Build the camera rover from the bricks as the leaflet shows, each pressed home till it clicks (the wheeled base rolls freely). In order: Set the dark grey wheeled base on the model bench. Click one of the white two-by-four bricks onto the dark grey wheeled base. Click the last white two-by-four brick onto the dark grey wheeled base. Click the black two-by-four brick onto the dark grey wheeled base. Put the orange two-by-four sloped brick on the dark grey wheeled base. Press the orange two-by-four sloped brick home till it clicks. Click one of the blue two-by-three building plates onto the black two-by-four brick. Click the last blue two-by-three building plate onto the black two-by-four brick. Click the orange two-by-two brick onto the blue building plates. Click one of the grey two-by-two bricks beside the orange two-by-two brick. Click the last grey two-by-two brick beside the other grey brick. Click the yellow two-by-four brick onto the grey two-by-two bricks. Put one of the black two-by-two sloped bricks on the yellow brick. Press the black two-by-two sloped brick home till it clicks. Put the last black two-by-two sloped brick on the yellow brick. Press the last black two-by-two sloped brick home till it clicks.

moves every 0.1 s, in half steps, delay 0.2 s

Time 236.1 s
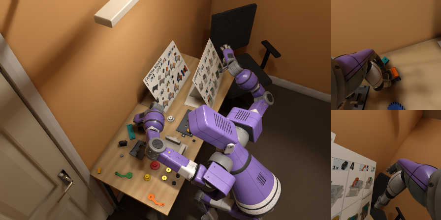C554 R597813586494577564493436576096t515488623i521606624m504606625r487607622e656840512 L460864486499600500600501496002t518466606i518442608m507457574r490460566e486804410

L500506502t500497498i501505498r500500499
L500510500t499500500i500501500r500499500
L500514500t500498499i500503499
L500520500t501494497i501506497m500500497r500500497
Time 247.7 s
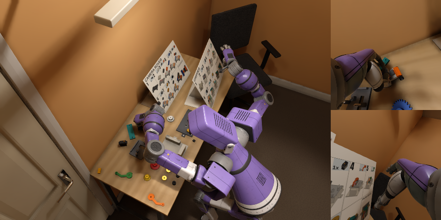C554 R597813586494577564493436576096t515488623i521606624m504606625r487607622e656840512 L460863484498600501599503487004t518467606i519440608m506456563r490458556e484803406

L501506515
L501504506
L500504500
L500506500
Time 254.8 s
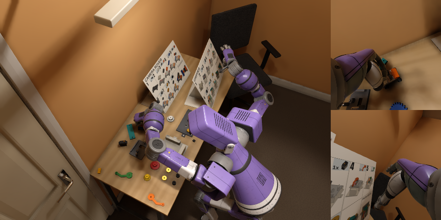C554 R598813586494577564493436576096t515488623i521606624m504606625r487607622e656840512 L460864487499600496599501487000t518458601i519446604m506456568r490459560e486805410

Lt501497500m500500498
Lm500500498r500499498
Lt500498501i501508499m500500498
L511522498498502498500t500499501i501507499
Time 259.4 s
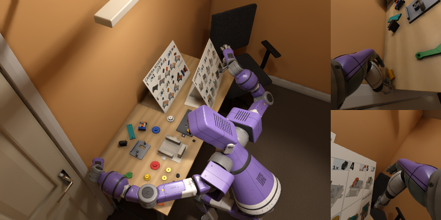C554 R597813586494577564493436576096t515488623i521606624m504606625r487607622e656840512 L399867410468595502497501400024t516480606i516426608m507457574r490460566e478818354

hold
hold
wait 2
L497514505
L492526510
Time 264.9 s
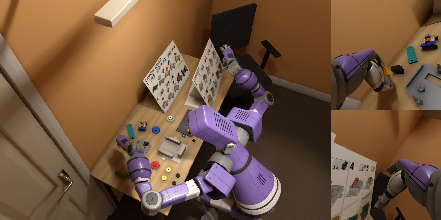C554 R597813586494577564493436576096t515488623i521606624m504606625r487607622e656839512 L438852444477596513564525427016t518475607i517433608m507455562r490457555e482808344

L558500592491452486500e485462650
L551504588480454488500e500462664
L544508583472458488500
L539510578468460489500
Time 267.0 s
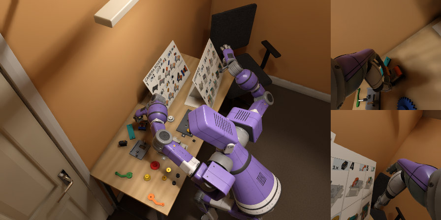C554 R598813586494577564493436576096t515488623i521606624m504606625r487607622e656840512 L461860486496595468599500487016t517475607i517432608m507455562r490457555e495807423

L500506500
hold
hold
hold
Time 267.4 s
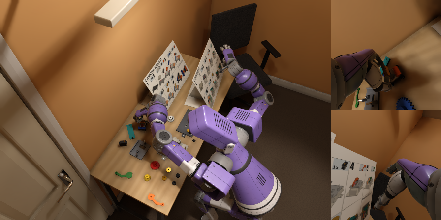C554 R597813586494577564493436576096t515488623i521606624m504606625r487607622e656840512 L461862486496595468599500487016t517475607i517432608m507455562r490457555e495807423

hold
L500500500
L502502500500498500500
L502504500
L500504500
hold
L498502500
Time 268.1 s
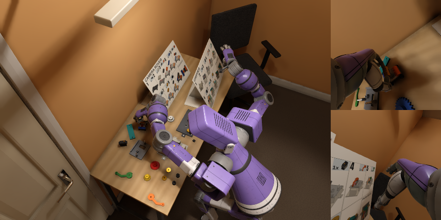C554 R597813586494577564493436576096t515488623i521606624m504606625r487607622e656840512 L461862486496595468599500488016t517475607i517432608m507455562r490457555e495808424

hold
hold
Lt501494498i501508496
Lt501493498i502509496
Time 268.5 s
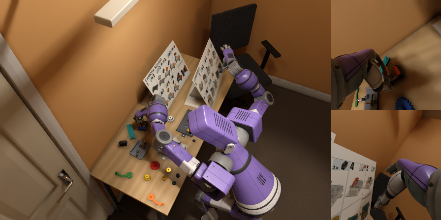C554 R598813586494577564493436576096t515488623i521606624m504606625r487607622e656840512 L461862486496595468599500488016t517475607i517432608m507455562r490457555e495808423

Lt501494498i502508497
Lt500495498i501507497
Lt500494498i501508497
Lt500495498i501507497
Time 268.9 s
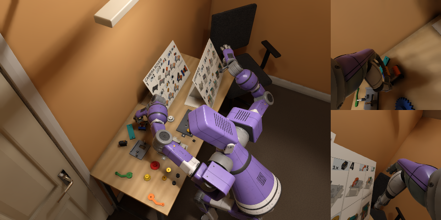C554 R598813586494577564493436576096t515488623i521606624m504606625r487607622e656840512 L461862486496595468599500488016t517475607i518433608m507455562r490457555e495808423

hold
hold
Lt500496499i501505498
Lt500499499i500502499
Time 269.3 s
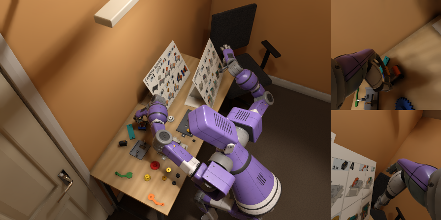C554 R598813586494577564493436576096t515488623i521606624m504606625r487607622e656840512 L461862486496595468599500488016t517475607i518433607m507455562r490457555e495808423

Lt500501500i500499500
Li500499500
Lt500502500i500498500
Lt500503500i500498500
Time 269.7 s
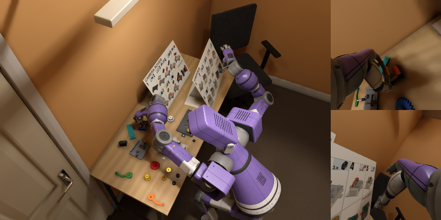C554 R597813586494577564493436576096t515488623i521606624m504606625r487607622e656840512 L461862486496595468599500488018t517476607i517432608m507455562r490457555e495808423

Lt499505500i499496500
hold
Lt500501500m500501505r500502504
Lt500499500m500502507r500503506
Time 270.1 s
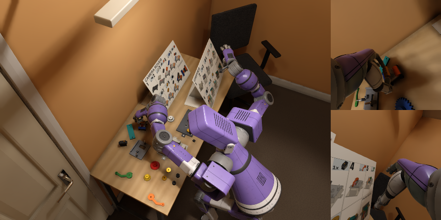C554 R597813586494577564493436576096t515488623i521606624m504606625r487607622e656840512 L461862486496595468599500488024t517480607i517428608m507455562r490457555e495808423

Lm500502507r500503507
Lm500500506r500501506
Lm500500505r500500504
hold
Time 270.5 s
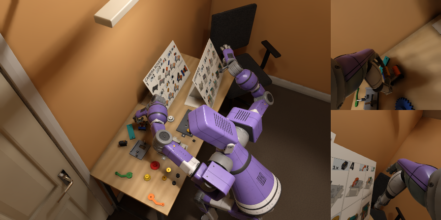C554 R597813586494577564493436576096t515488623i521606624m504606625r487607622e656840512 L461862486496595468599500488023t517480607i517427608m507457570r490460562e495808423

Lr500500501
L500496500r500500501
L500492500
L500488500e504484501
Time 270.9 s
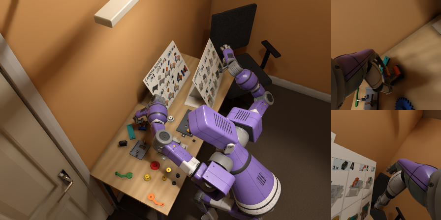C554 R597813586494577564493436576096t515488623i521606624m504606625r487607622e656840512 L461862486496595468599500488023t517480607i517427608m507457574r490460565e495808423

L500484500e504482499
L501484496e499488494
L500488492e494496491
Le495498493
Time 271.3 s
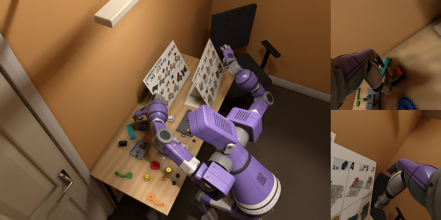C554 R597813586494577564493436576096t515488623i521606624m504606625r487607622e656840512 L461859486496595468599500488023t517480607i517427608m507457574r490460566e495805423

hold
hold
L500500500
hold
hold
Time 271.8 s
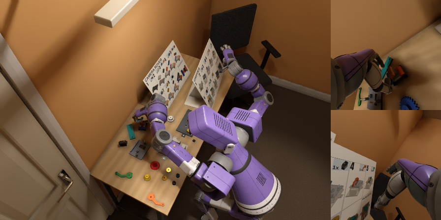C554 R597813586494577564493436576096t515488623i521606624m504606625r487607622e656840512 L461858485496595468599500488023t517480607i517427608m507457574r490460566e494805422

L500500500506500499500t501494500i501505500
L500502500515500499500t501489500i501510500
L500502500519500498500t501489500i501512500
L500502500517500497500t500492500i500505500
L500500502517500497500i501505500
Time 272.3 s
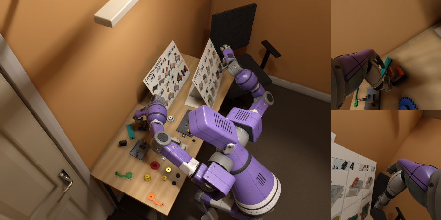C554 R597813586494577564493436576096t515488623i521606624m504606625r487607622e656840512 L461859485497597474599500488012t517472607i517434608m507457574r490460566e493804420

L500500502519500498500t500498500i500501500
L498502502519500498500t500502497i501507497m500500499r500500499
L500502500517500497500t500503499i500502500m499500500r500500501
L500502500517500497500t500499500i500501500r500500501
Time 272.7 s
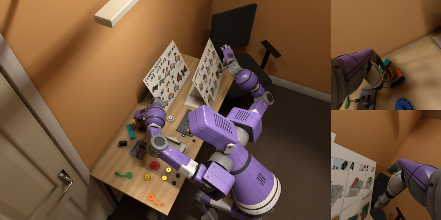C554 R597813586494577564493436576096t515488623i521606624m504606625r487607622e656840512 L461859486498599488599500488003t517466607i518440608m507457574r490460566e489804414

L500502502517500497500t501490497i501507497m500500499r500500498
L500506500511500498500t500499501i500499501m500500501r500500499
L500510500t500499500i500501500
L500514500t499502502i499496502r500500501
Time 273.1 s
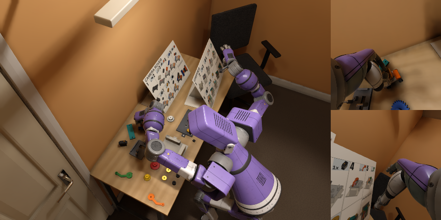C554 R597813586494577564493436576096t515488623i521606624m504606625r487607622e656840512 L461860487500600500599500488000t518462604i519446606m506457573r490460565e485805409

L502518500t500501501
L502524500i499496502
L502528498t500502502
L502530498500500498500i499496503e498504498
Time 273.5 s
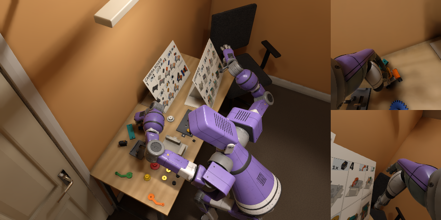C554 R598813586494576564493436576096t515488623i521606624m504606625r487607622e656840512 L461861487500600501599501488000t518463605i519443606m506457574r490460566e485806408

L502530498503500497500t500503503i499496504e497504495
L500528498503500497500t500502503i499496503e495512495
L500528498498500498500t500499501i500500501m500500498r500500499
L500528498488500499500t501495499i501504500m500500497r500500497
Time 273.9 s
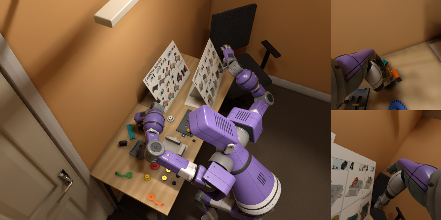C554 R598813585494576564493436576096t515488623i521606624m504606625r487607622e656840512 L461861487500600504599501488000t518463604i519443605m506457575r490460566e484806407

L500528500478500499500t501493498i501506499m500500497
L504526501482500498500m500500497r500500497
Lm500500497r500500497
Lt500499501i499501502m500500497
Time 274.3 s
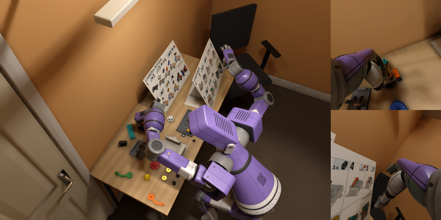C554 R598813586494577564493436576096t515488623i521606624m504606625r487607622e656840512 L461862487499600497599501488000t518458602i520446603m506457571r490460563e486806410

Lt500501502i499500503m500500497r500500497
Lt500503503i499499504m500500497
Li499498504m500500497r500499498
Li499497504m500499498r500498499
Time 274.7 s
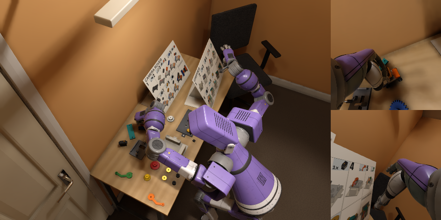C554 R598813586494576564493436576096t515488623i521606624m504606625r487607622e656840512 L461862487499600496599501489000t518458602i520446603m506457567r490460559e486806411

L502522498t500505504i499496504m500499501r500499501
L500516498502502498500m500500503r500500503
L501508496509502498500m500500504r500501503
L499502496507500497500t500505504i499496504m500500503r500501503
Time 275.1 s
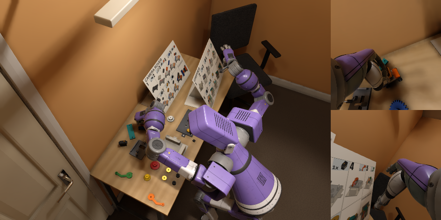C554 R598813586494576564493436576096t515488623i521606624m504606625r487607622e656840512 L461862487499600496599501488000t518459602i520446603m506456566r490458559e486806411

L498498498m500500503
L498494502i499497503r500500502
L498490500m500500502
L500484490r500500502
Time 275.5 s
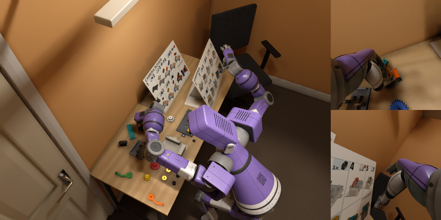C554 R598813586494577564493436576096t515488623i521606624m504606625r487607622e656840512 L461861487500600501599500488000t518462605i519443606m506456570r490460562e485806408

L498482481t500501500i500499500m500500502r500500503
L497488483m500500502
L499494487m500500502
hold
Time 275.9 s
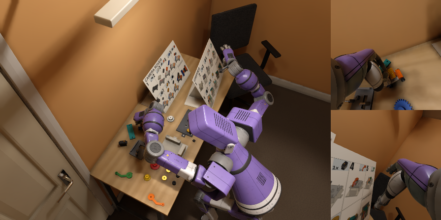C554 R597813586494576564493436576096t515488623i521606624m504606625r487607622e656839512 L461857485500600500599500488000t518464606i518441608m506456572r490460565e484804406

L498500498
hold
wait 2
L510484500500506500500t500507502i499494500
L525470499502512502500t500508501i499493500e501474486
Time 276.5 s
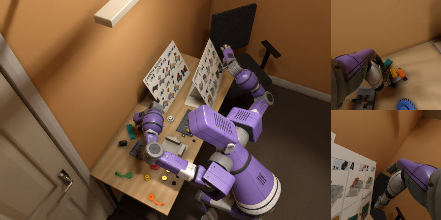C554 R597813586494577564493436576096t515488623i521606624m504606625r487607622e656839512 L460857483500600500599500488000t518464606i518441608m506456574r490459566e483804404

L546466495507522508500
L563472493512532511500
L575480491516540514500
L588488492517546516500
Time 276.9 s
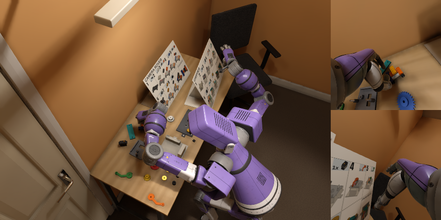C554 R598813586494577564493436576096t515488623i521606624m504606625r487607622e656839512 L468851483497600504597504476011t518472607i517434608m506456574r490459566e483800401

L591494493513546515500e493492464
L595498494511548515500
L595502494508550512500
L597506494504550509500
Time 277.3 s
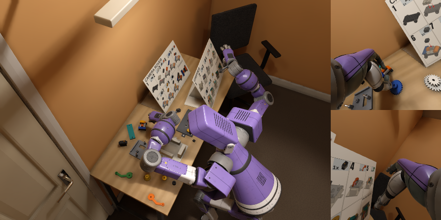C554 R597813586494577564493436576096t515488623i521606624m504606625r487607622e656840512 L486849481488598518582520446012t518472607i517434608m506456574r490459566e481798391

L597510494500550508500e499498496
L599512494498552508500e502496502
L599514494495552505500e502498509
L597516496489552502500e505498517
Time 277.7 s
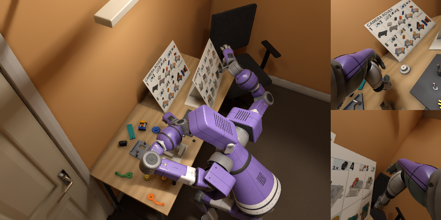C554 R597813586494577564493436576096t515488623i521606624m504606625r487607622e656839512 L507850480489596525555527421012t518472607i517434608m506456574r490459566e480798389

L597518498485552501500e510492529
L590520499484550501500e513486533
L591526497480550500500
L588530498478548497500
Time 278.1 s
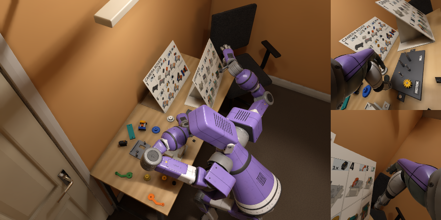C554 R597813586494577564493436576096t515488623i521606624m504606625r487607622e656840512 L528854478495598520520521404012t518472607i517434608m506456574r490459566e481797393

L580534501478542497500
L569536500480536498500
L551538499486528499500
L535536499492518498500e510516531
